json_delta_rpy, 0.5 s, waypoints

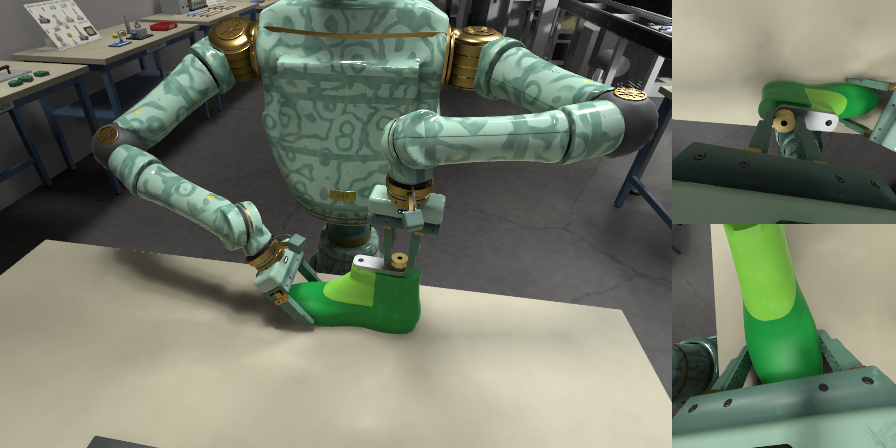R 374 -28 22, 2 61 -79, 100 -3 0, 87. L 382 130 162, 0 0 -100, -16 -99 0, 29. Base. Camera 913 100 597, -81 -12 -58, -15 99 0

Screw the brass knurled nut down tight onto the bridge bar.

{"right": {"position": {"x": 0.7, "y": 0.2, "z": -0.1}, "rotation": {"roll": 0.1, "pitch": 0.4, "yaw": 0.0}, "grip": 0.71}, "left": {"position": {"x": 1.5, "y": -0.7, "z": 0.2}, "rotation": {"roll": 0.2, "pitch": -0.4, "yaw": -62.6}, "grip": 0.00}, "base": {"forward": 0.2, "left": 0.0, "turn_left": 0.0}}
